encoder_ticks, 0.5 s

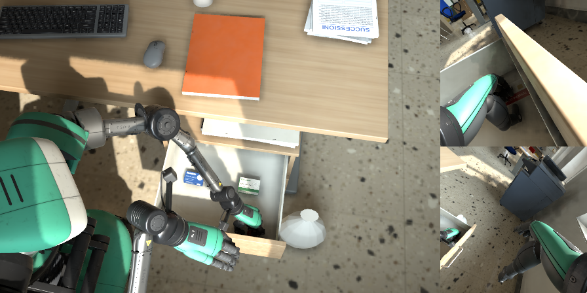R joints 113 15 -56 102 55 -115 68, 554 13 555, 0 0 -100, 100 0 0, 96, tips 15 -12 123, 21 106 124, 4 106 125, -13 107 122, -28 104 102. L joints 90 36 -123 62 25 -9 102, 640 225 -3, -4 -24 -97, -100 -1 4, 10, tips 17 -29 107, 18 -64 108, 6 -43 75, -10 -40 66, -21 -39 60. Torso joints 55. Camera 635 -256 1577, -8 45 -89, 99 16 -1
3335,2220,1411,3213,2672,737,2818,96,15,-12,123,21,106,124,4,106,125,-13,107,122,-28,104,102,3076,2452,646,2758,2332,1947,3208,10,17,-29,107,18,-64,108,6,-43,75,-10,-40,66,-21,-39,60,55

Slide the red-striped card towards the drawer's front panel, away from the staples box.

3335,2220,1411,3212,2673,737,2818,96,15,-12,123,21,106,124,4,106,125,-13,107,122,-28,104,102,3104,2377,556,2661,2420,2004,3214,12,17,-29,106,16,-68,110,6,-44,75,-10,-40,66,-21,-38,60,55
